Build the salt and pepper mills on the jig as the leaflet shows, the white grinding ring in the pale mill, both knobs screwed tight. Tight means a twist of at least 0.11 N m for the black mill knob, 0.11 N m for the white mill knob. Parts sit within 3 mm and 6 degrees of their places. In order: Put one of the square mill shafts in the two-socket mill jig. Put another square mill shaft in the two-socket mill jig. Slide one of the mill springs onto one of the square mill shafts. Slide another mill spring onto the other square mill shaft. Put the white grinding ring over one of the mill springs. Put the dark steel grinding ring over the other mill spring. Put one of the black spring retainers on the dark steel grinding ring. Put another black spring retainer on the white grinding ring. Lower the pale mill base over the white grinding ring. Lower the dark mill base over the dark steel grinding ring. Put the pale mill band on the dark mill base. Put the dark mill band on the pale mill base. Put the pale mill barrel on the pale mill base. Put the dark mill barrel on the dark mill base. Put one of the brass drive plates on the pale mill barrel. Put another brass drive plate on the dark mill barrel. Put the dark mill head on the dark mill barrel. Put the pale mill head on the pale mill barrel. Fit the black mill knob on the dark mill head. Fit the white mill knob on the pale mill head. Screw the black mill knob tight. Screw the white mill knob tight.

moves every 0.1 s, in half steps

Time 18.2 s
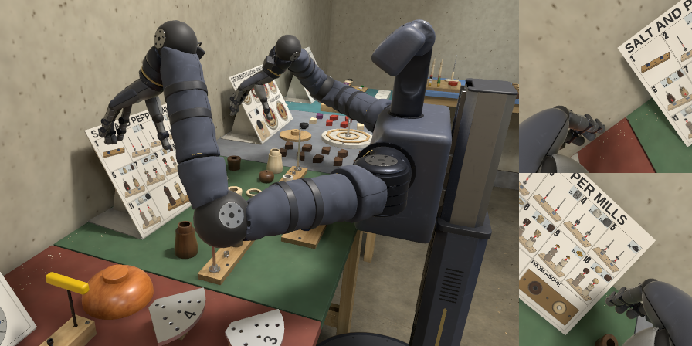C523 R495584560500600500407500537096t515488623i521606624m504606625r487607622l472604602e555575611 L442569452500600500593500463096t515512623i521394624m504394625r487393622l472396602e487585402

hold
R500496500 L500496500
R500488500e500488500 L500488500e500488500
R500474500e500474500 L500476500e500474500
R502462500e500464500 L502462500e500464500
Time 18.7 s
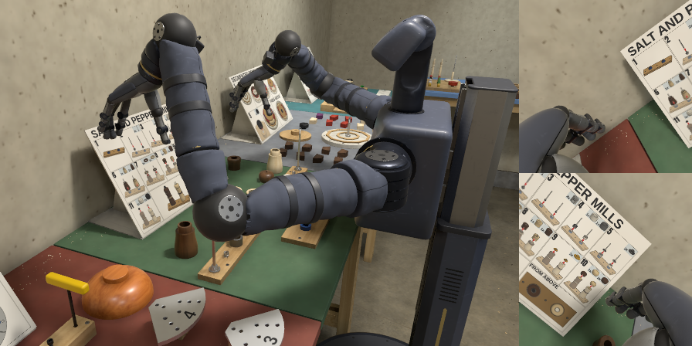C523 R494580560500600500407500537096t515488623i521606624m504606625r487607622l472604602e555572611 L441565452500600500593500463096t515512623i521394624m504394625r487393622l472396602e486582402

R502454500e498458500 L502452500e499456504
R500448500e498452498 L502448500e497450504
R500454500e500454500 L500454500e500454502
R500456498e500456500 L500456500e500456500
R500458500e500458500 L500456500e500458500
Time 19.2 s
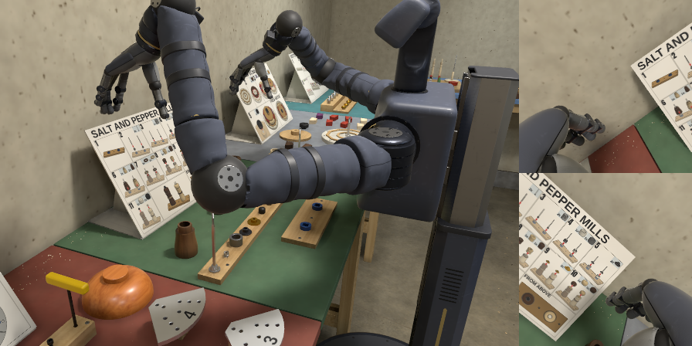C523 R494567560500600500407500537096t515488623i521606624m504606625r487607622l472604602e555559611 L442552452500600500593500463096t515512623i521394624m504394625r487393622l472396602e486570402

R500458500e500458500 L500458500e500458500
R500458500e500458500 L500458500e500458500
R500458500e500458500 L500458500e500458498
R500456500e500456500 L500456500e500456500
R502456500e500456500 L500456500e500456500
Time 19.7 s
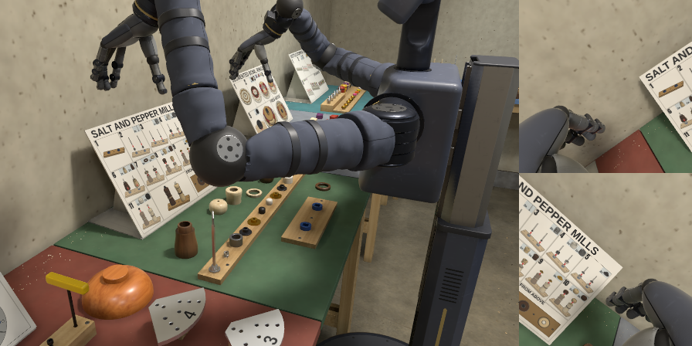C523 R494556560500600500407500537096t515488623i521606624m504606625r487607622l472604602e555548611 L442541452500600500593500463096t515512623i521394624m504394625r487393622l472396602e486558402

R502456500e500456500 L502456500e500458500
R500456500e500456500 L502456500e500456500
R500456500e500456500 L500458500e500458498
R500462500e502458500 L500462498e501458496
R500472500e502466502 L500470498e503468494
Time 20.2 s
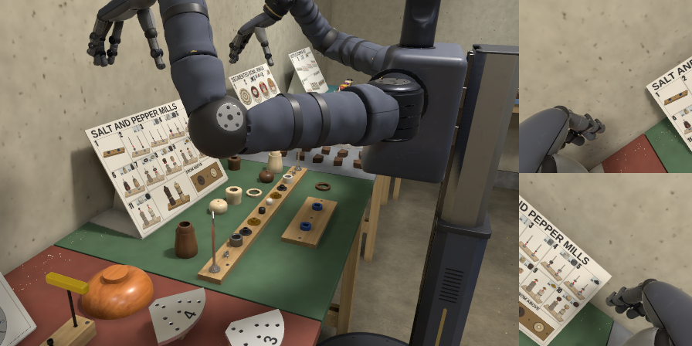C523 R494544560500600500407500537096t515488623i521606624m504606625r487607622l472604602e555536611 L442529452500600500593500463096t515512623i521394624m504394625r487393622l472396602e486546402

R500482500e502478502 L500482500e501480494
Re500490500
hold
hold
hold
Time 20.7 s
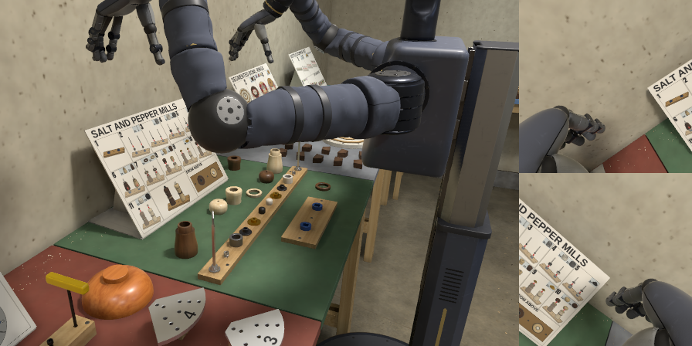C523 R494543560500600500407500537096t515488623i521606624m504606625r487607622l472604602e555533611 L441528452500600500593500463096t515512623i521394624m504394625r487393622l472396602e487544401

hold
B498500500
B488500498
B473500495
L510494497 B459500492
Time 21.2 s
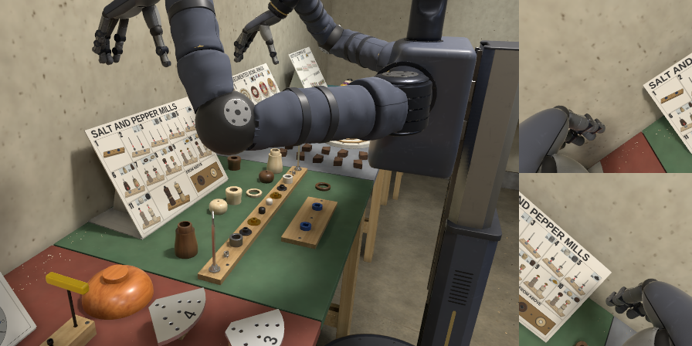C523 R500543559501600500407501538096t515488623i521606624m504606625r487607622l472604602e561533609 L446529451501600500593499462096t515512623i521394624m504394625r487393622l472396602e491544400

B449500491
B445501490
B446501490
B453500492
B465500495
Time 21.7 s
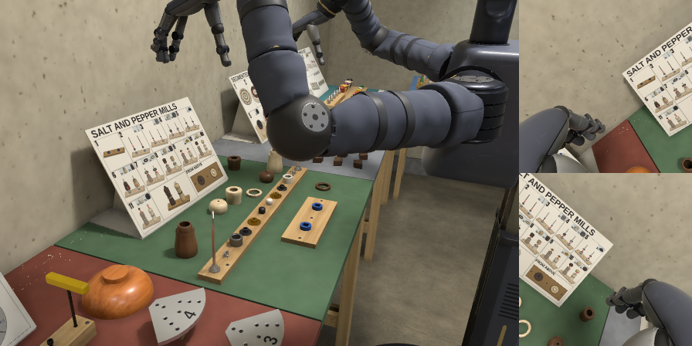C523 R531542550500600500409500541096t515488623i521606624m504606625r487607622l472604602e591533600 L474527444500600500591500460096t515512623i521394624m504394625r487393622l472396602e514543393

B480500496
hold
hold
hold
hold
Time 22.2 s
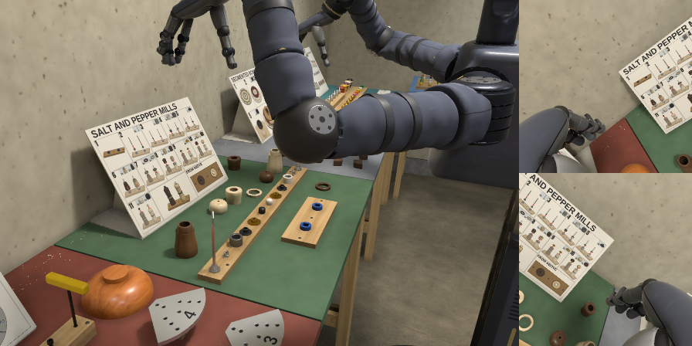C523 R533543550500600500409500541096t515488623i521606624m504606625r487607622l472604602e596533598 L475528445500600500591500459096t515512623i521394624m504394625r487393622l472396602e518543392

hold
hold
hold
hold
hold
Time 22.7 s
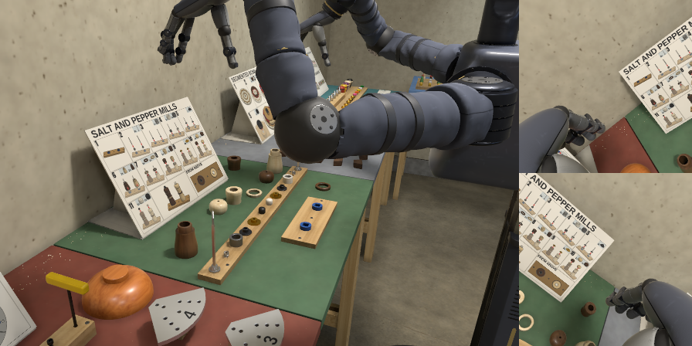C523 R533543550500600500409500541096t515488623i521606624m504606625r487607622l472604602e596533598 L475528444500600500591500459096t515512623i521394624m504394625r487393622l472396602e518543392

R500500498498500500500
R501504492494498499500
R500510484488498498500
R497514475480498499500e502510502
R497518465474496499500e505510505
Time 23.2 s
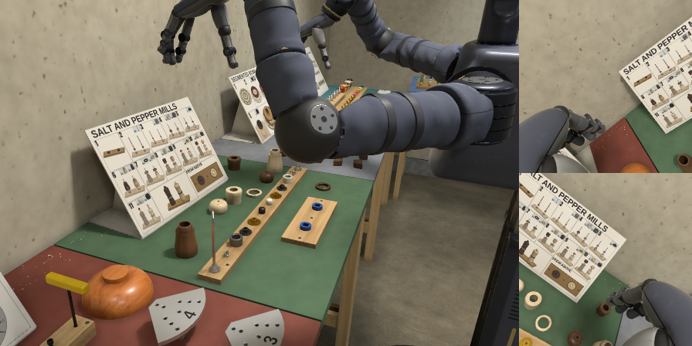C523 R533545545501599489408506539096t515488623i521606624m504606625r487607622l472604602e596535598 L475528444500600500591500459096t515512623i521394624m504394625r487393622l472396602e518543392

R500522456466496497500e507520507
R501520448456496494500e503528504
R504516440449496491500e503532504
R507514432443498490500e509532507
R512506427435502485500e509536507
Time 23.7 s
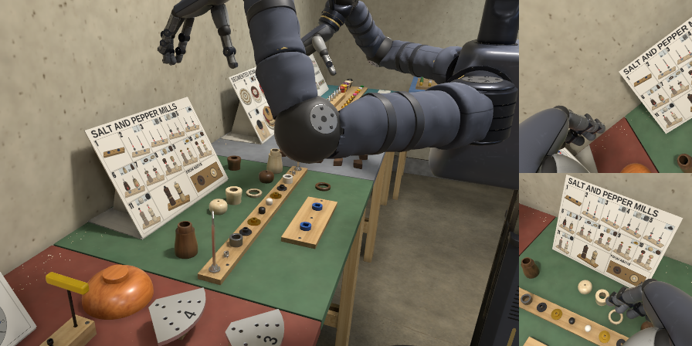C523 R534549527509584446409528529096t515488623i521606624m504606625r487607622l472604602e597542600 L475528444500600500591500459096t515512623i521394624m504394625r487393622l472396602e518543392

R514492425428504480500e509538505
R516478427421508475500e515544508
R515462433413512470500e517548506
R511446445408514463500e519550507
R505430462403516457500e522546505
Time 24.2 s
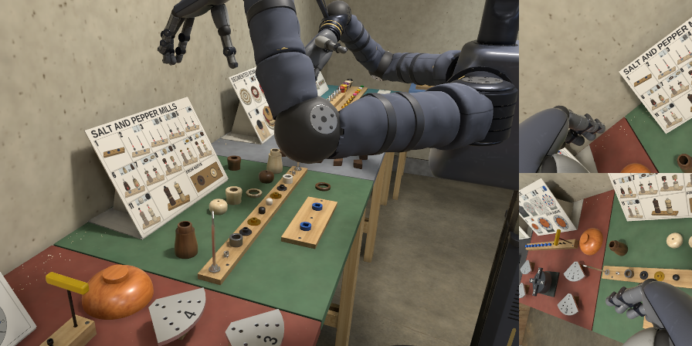C523 R538537508516517403424565499096t515488623i521606624m504606625r487607622l472604602e601553601 L475528444500600500591500459096t515512623i521394624m504394625r487393622l472396602e518543392

R496416485400518450500e526548505
R485406510397520444500e526546503
R471404536393520437500e524544501
R459406565392520433500e526540501
R449416592390518431500e526534501
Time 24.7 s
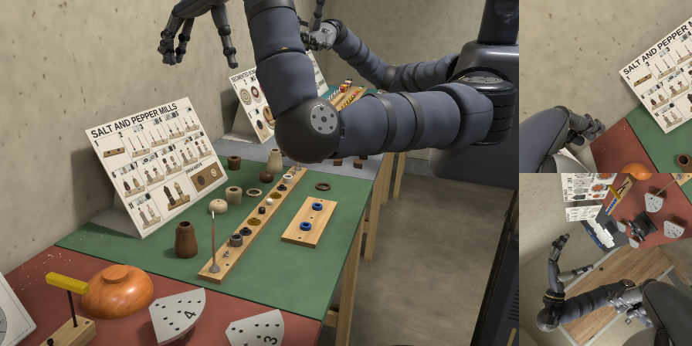C523 R529508518480429433461569439096t515488623i521606624m504606625r487607622l472604602e607564602 L475528444500600500591500459096t515512623i521394624m504394625r487393622l472396602e518543392

R442432613388514430500e526530501
R440452629388512430500e526528501
R439474639388510430500
R444498644388508432500
R451524641387506436500
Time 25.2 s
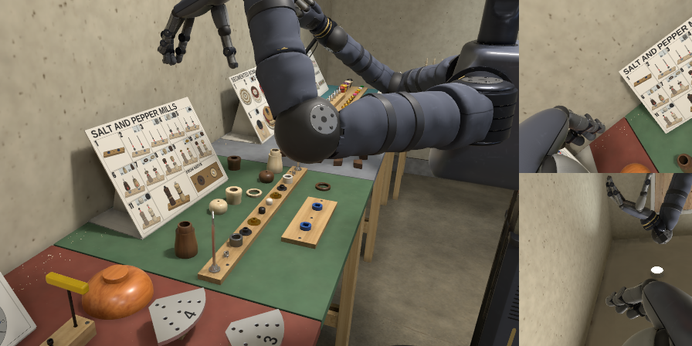C523 R511501557426435518479498402096t515488623i521606624m504606625r487607622l472604602e614570603 L475528444500600500591500459096t515512623i521394624m504394625r487393622l472396602e518543392

R458548634387506438500
R468570621389506441500
R480586602390506445500
R491598585394508447500
R501606567400510448500
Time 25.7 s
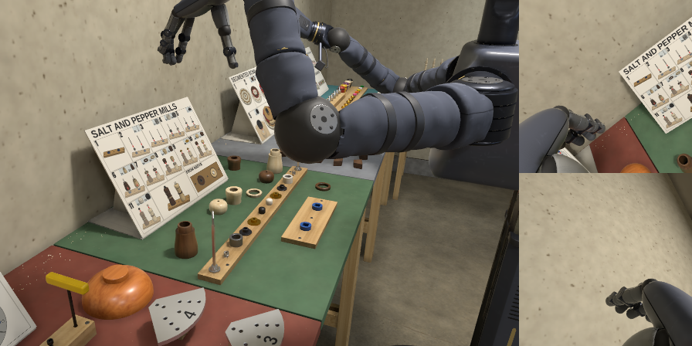C523 R504526586414520547453431444096t515488623i521606624m504606625r487607622l472604602e619575603 L475528444500600500591500459096t515512623i521394624m504394625r487393622l472396602e518543392

R513608550406512449500
R525608536412514452500
R535602527420516453500
R542594520429516454500
R546586516439516456500
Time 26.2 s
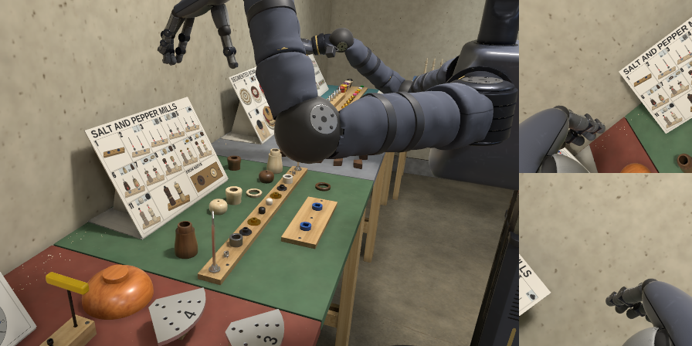C523 R512554593439577521422438501096t515488623i521606624m504606625r487607622l472604602e624577603 L475528444500600500591500459096t515512623i521394624m504394625r487393622l472396602e518543392

R550576515447516457500
R554566515455516458500
R556556516463514461500e518496504
R555546513468510465500e516498502
R549536511474508468500e514496504
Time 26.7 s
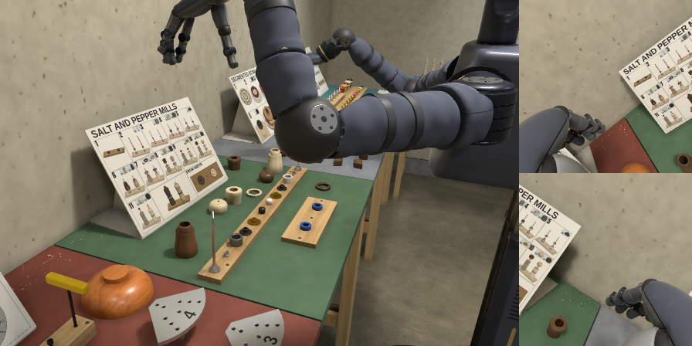C523 R529573596476596488407481532096t515488623i521606624m504606625r487607622l472604602e630576604 L475528444500600500591500459096t515512623i521394624m504394625r487393622l472396602e518543392

R543528510479506473500e512494504
R537520507485504480500e512494504
R529514506488504484500e510496503
R520508505493502489500
R510504501497500494500
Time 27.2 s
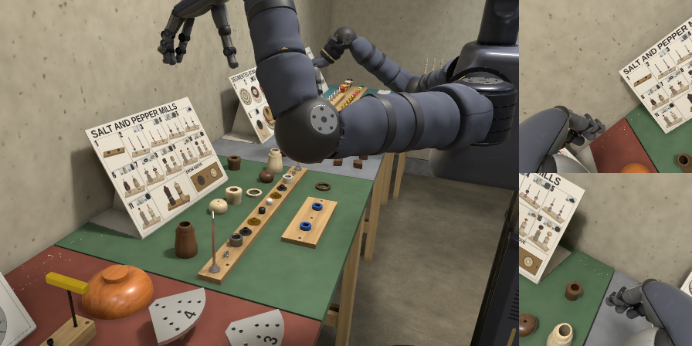C523 R538578598491597478407499536096t515488623i521606624m504606625r487607622l472604602e633575605 L475528444500600500591500459096t515512623i521394624m504394625r487393622l472396602e518544392

hold
hold
hold
Lm500503500
Li498500500m500520498r500513502l500503502
Li496500500m500547483r501546492l502524507
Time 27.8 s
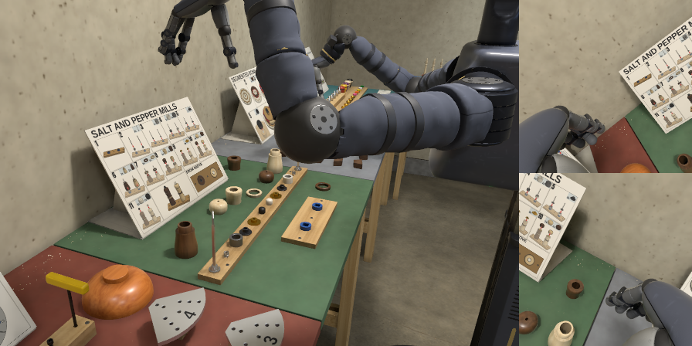C523 R538578597491597477407500536096t515488623i521606624m504606625r487607622l472604602e633574605 L475528444500600500591500459096t515512623i520394624m504408624r488403623l472398604e518543392

Li495500500m502555459r502560468l506556494
Lm503537455r502548450l507560465
Li498500500m502514469r502519457l504536454
Lr501503477l501507468
Lr500500492l500499487
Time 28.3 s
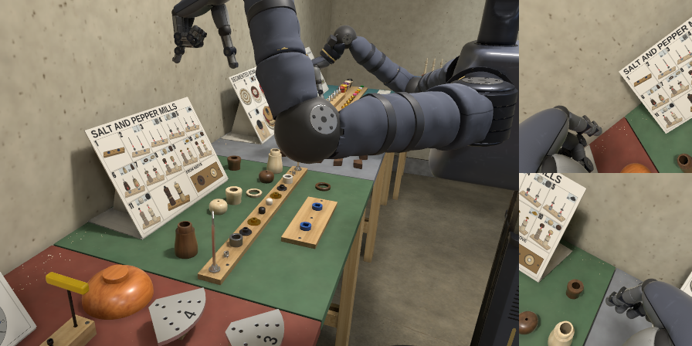C523 R538578597491597477407500536096t515488623i521606624m504606625r487607622l472604602e633574605 L475528444500600500591500459072t515512623i515395624m506457575r490460568l478461563e518543392

Lm500500499l501499496
Rm500497500 Lr500500498
Ri498500500m500480498r500487501l500497502 Ll500500498
Ri496500500m500453483r500460494l502476507
Ri495500500m502445459r502440468l506444494 Ll500500499
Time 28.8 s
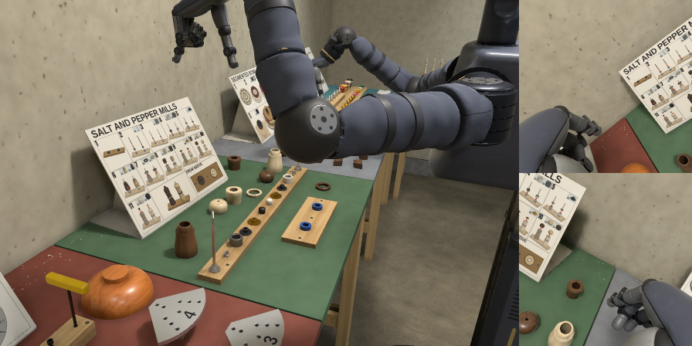C523 R538578597491597477407500536084t515488623i518605624m504568615r487576619l473587609e633574605 L475528444500600500591500459072t515512623i515394624m506457575r490460566l478461560e518543392

Rm503463455r503451451l507440465
Ri498500500m502486469r503478455l504464454
Rl501493468
Rl500501487
Rt500501500i500498500m500500499r500500497l501501495 Lt500498500i500501500
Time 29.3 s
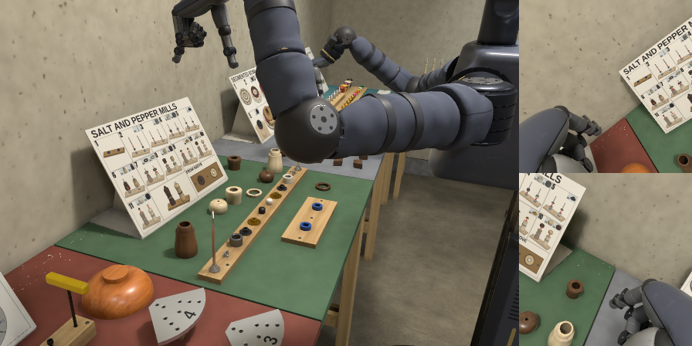C523 R538578597491597477407500536072t515488623i515605624m506543575r490540568l478539563e633574605 L475528444500600500591500459072t515512623i515394624m506457575r490460566l479461560e518543392

R500512500t500510501i500490501 L500514498t500490502i500509502e506506485
R500530500t500514501i500487501 L501536496502500498500t500487501i500512501e519512464
R500556500t500514499i500485494 L499564494504498499500t500487499i500515496e532520440
R500578498t500512493i500486487 L499586490506498497500t500489494i500512492e542532429
R500590500t500513485i500487484 L499600490509498495500t500489486i501513483
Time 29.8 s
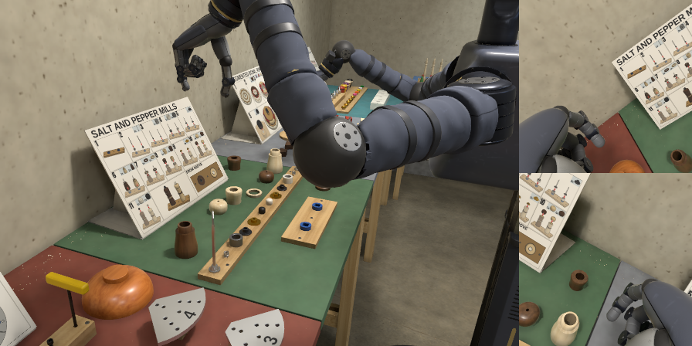C523 R538592597492597477407500536040t515508620i516582615m506544575r490540566l479539560e637578604 L475543443502600503592500460042t515493621i516415619m506457575r490460566l479461560e524548381

R500594500500502500500t500510485i501490489 L499604490509498495500t501489485i501511487
R500594502t501510489i501490495 L499604492508498497500t501490488i501510492
R502592500t501511495i501491499 L499604490508498497500t501488494i501510498
R502576498t501510498i500495500 L499604490508498497500t501487498i501511500
R500554498t501509500i500495500 L499604490508498497500t500495499i500502499m500500499
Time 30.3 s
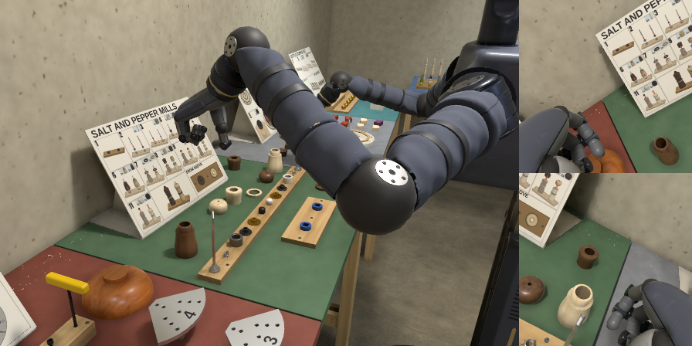C523 R538615597491597477407500537016t517525606i517569608m506543575r490540566l479539560e643586600 L475572441505599511592500461015t517474606i517433608m506457575r490460566l479461560e537557367

R500530500t500500501i500499499 L499604490508498497500t500504500i500499500
Rt500501499i501493497m500500498r500500498l500500498 L499604490508498497500t500499500i500502500
Rt500499499i500498500m500500499r499500500l500500499 L499604490508498497500t500498499i501507498
Rt501503500r500500501 L499604490508498497500t500502500i500501500
Rt501507498i501495499r500501500 L499604490508498497500t501497500i500501500m500500501
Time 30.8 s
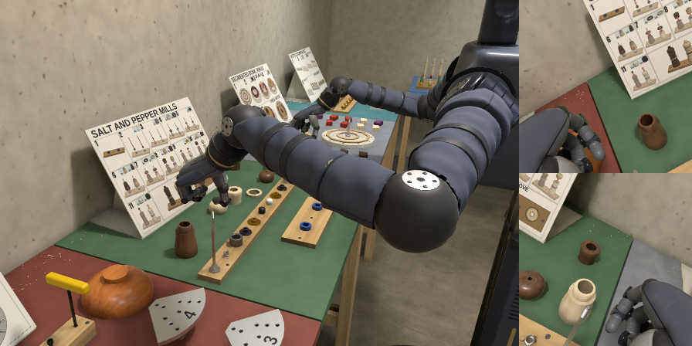C523 R538617597491597477407500537011t517528606i518565607m506543573r490540566l479539559e644587599 L475600439508598519593500463015t517476606i518435607m506457574r490460566l479461560e546558359

Rt500500501i500500501r500500499 L499602492508498497500t501493499i501505499m500500499r500500499l500500499
Rt500502499i500497499r499500500 L501584492t500500501i500500501m499500500r500499500
Rt500499501i499503501m500500501r500500501l500500501 L501560494504500501500t500499500i500501500m500500501r500500501l501500500
Rr500500501 L501534496502500500500i499498501m500500501r500500501
Rt500499501 Lt500498500l500500501
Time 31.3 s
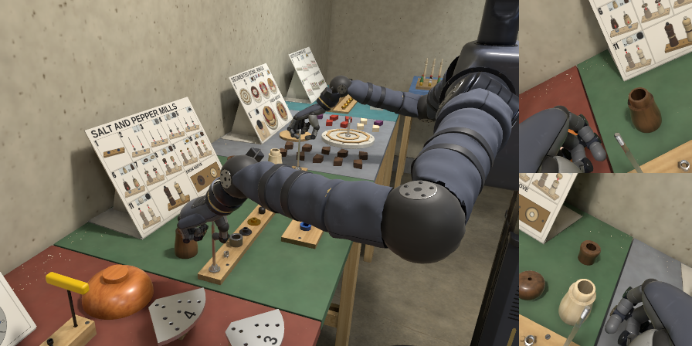C523 R538617597491597477407500537009t518530606i518564607m506543574r490540566l479539560e644587599 L475617437509597523593500463010t517472606i518437607m506457574r490460566l479461559e548560359

Li500499500
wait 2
R500500500
R498502498 L501500504
R494504487 L506504519
R491506477 L508506531
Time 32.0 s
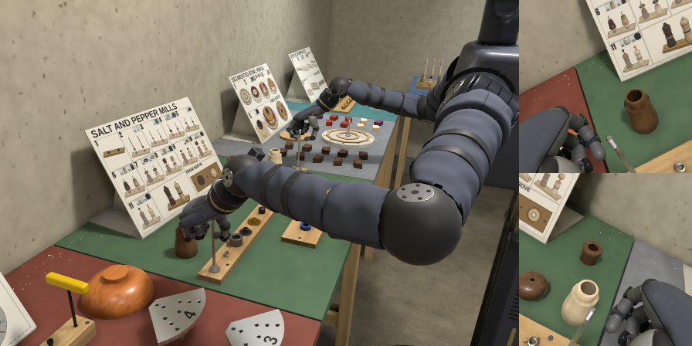C523 R538617596491597477407500537010t517530607i518565608m506543574r490540566l479539560e643588599 L476618439509597523593500463010t517471607i518436608m506457574r490460566l478461560e548562359

R490504472 L510504532
R491504475 L509502523
R493502477 L506500513
R492502481 L501500504
R495500489
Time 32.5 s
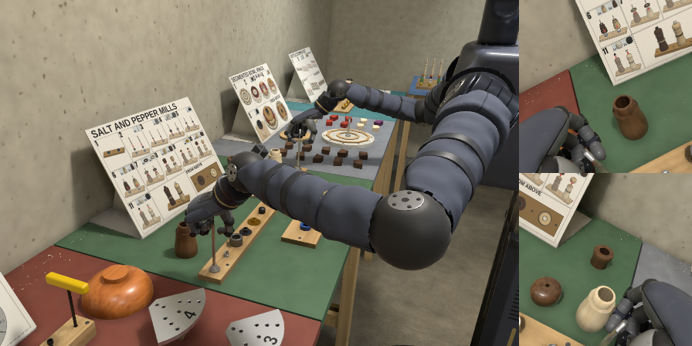C523 R535619590491597477407500537010t517530607i518565608m506543574r490540566l479539560e640590597 L477618444509597523593500463010t517471607i518436608m506457574r490460566l478461560e546565361

hold
hold
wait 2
Rt500505500i501495500 L502500500t500495500i500505500
R500500502 L502500498
Ri500495500 Li500505500
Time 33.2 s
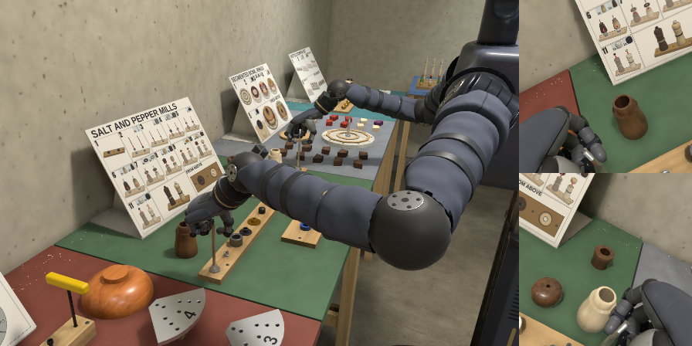C523 R535619590491597477407500537004t517533607i518561608m506543574r490540566l479539560e640591597 L477618444509597523593500463005t517467607i518439608m506457574r490460566l478461560e546565361

Ri500495500 Lt500498500i500505500
Rt500501500i500495500 Li501505500
Rt500501500i501495500 Lt500498500i501505500
Rt500503500i501495500 Lt500497500i501505500
Ri501495500 Lt500497500i500505500
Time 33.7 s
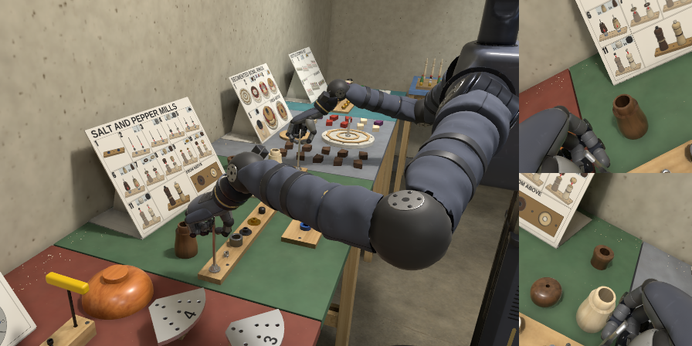C523 R535618590491597477407500537000t517535607i519555608m506543574r490540566l479539560e640591597 L477618444509597523593500463000t517465607i519445608m506457574r490460566l478461560e546565361

R502498500t500499500i500499500 L500498500t500501499i500501499
R502486500t500501498i500498498m500500499r500500499l500500499 L500486500t500499498i500502498m500500499r500500499l501500499
R501472496t500503497i500497497m500500497r500500497l501500497 L504474503500502500500t501497497i501503497m500500497r500500497l501500497
R503460478502500502500 L515468512500514500500t501496498
R506460454t501504498i501496498m500500497r500500497l501501497 L527470522500526500500m500500497r500500497l501500497
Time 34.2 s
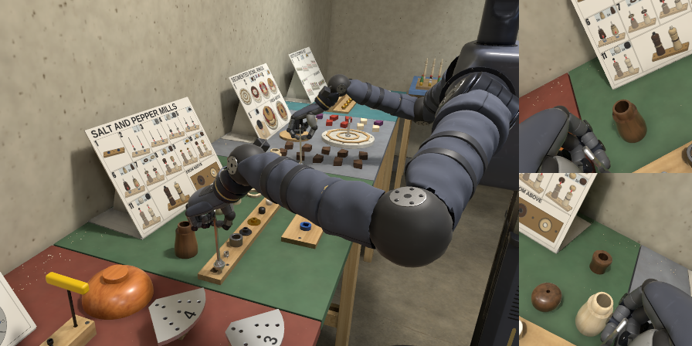C523 R535614589491597478407500537000t517536606i519553607m506543572r490540564l479539558e640589598 L478615444509597522592500462000t517464606i519447607m506457572r490460564l479461558e546563361

R508468424500502502500t501504499m500500497r500500497l501500497 L538478531502534502500i500503499m500500497r500500497l501500497
R510482398500504502500m500500497l500500498 L543488538502538502500m500500497r500500497
R511492388m500500497r500500497l500500498 L547494543500538500500m500500497r500500497l500500498
R511496386502502500500m500500497l500501498 L549496543500538500500
R511498388502504502500 L549496541502538500500i501504498m500500497r500499498l500499499
